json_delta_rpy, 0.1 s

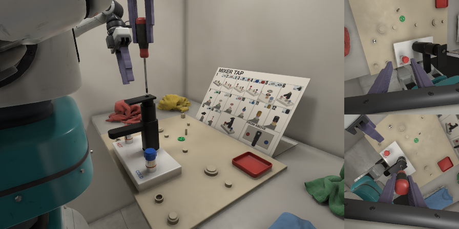R 332 98 397, -1 -1 -100, 72 -70 0, 29. L 332 267 261, 0 -34 -94, 0 -94 34, 50. Base. Camera 117 -397 382, 49 79 -36, 85 -53 -2

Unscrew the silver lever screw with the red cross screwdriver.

{"right": {"grip": 0.00}}
